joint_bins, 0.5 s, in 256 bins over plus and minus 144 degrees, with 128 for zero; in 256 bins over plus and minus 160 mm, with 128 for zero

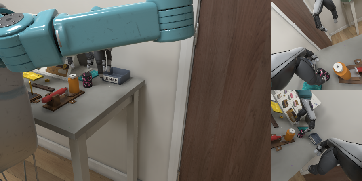R joints 119 59 -112 138 57 -62 70, 438 -173 950, 1 1 -100, 94 34 1, 45, tips 15 17 124, 23 77 125, 6 77 125. L joints 52 7 -32 101 -136 92 170, 516 9 913, 0 -5 -100, -51 86 -4, 54, tips 15 -13 124, 24 -82 126, 6 -82 125. Torso joints 249. Base. Camera -216 -665 1277, 78 43 -45, 49 -87 1

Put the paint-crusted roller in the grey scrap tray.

131 142 127 122 150 138 84 119 128 128 128 128 128 128 128 128 128 129 127 127 121 125 125 127 159 128 130 128 128 127 128 128 126 128 128 128 128 128
